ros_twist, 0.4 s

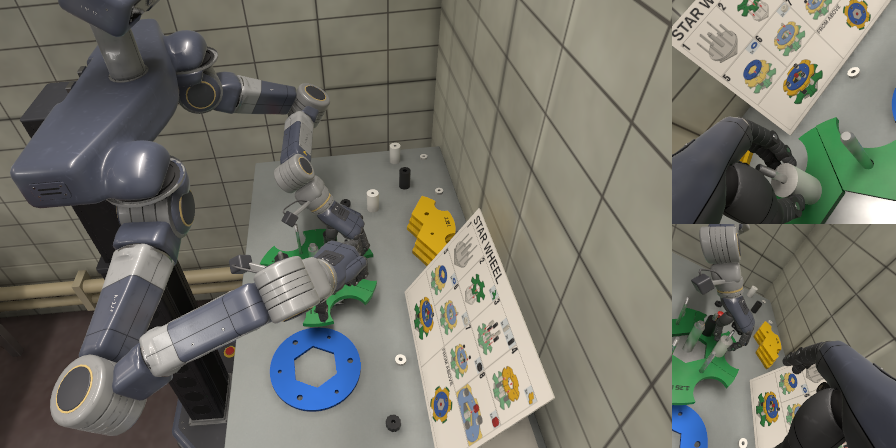R 370 -298 315, 10 19 -98, 46 86 21, 96, tips 15 -12 123, 24 106 124, 6 106 126, -10 40 66, -21 39 60. L 392 -43 115, 1 -1 -100, -92 39 -1, 25, tips 16 -25 125, 24 -65 125, 6 -64 126, -10 -43 56, -22 -41 51. Base. Camera 390 -835 974, -2 72 -69, 100 -5 -7

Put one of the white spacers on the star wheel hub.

right_twist: {linear: {x: 0.000, y: 0.000, z: 0.000}, angular: {x: 0.00, y: 0.00, z: 0.00}}
right_gripper: {position: 0.096}
right_thumb: {thumb_x: 0.000, thumb_y: 0.000, thumb_z: 0.000}
right_index: {index_x: 0.000, index_y: 0.000, index_z: 0.000}
right_middle: {middle_x: 0.000, middle_y: 0.000, middle_z: 0.000}
right_ring: {ring_x: 0.000, ring_y: 0.000, ring_z: 0.000}
right_little: {little_x: 0.000, little_y: 0.000, little_z: 0.000}
left_twist: {linear: {x: 0.001, y: 0.000, z: 0.007}, angular: {x: 0.00, y: 0.00, z: 0.00}}
left_gripper: {position: 0.034}
left_thumb: {thumb_x: 0.000, thumb_y: 0.038, thumb_z: 0.006}
left_index: {index_x: 0.003, index_y: -0.026, index_z: 0.004}
left_middle: {middle_x: 0.000, middle_y: -0.027, middle_z: 0.006}
left_ring: {ring_x: 0.000, ring_y: 0.000, ring_z: 0.000}
left_little: {little_x: 0.000, little_y: 0.000, little_z: 0.000}
cmd_vel: {linear: {x: 0.000, y: 0.000}, angular: {z: 0.000}}
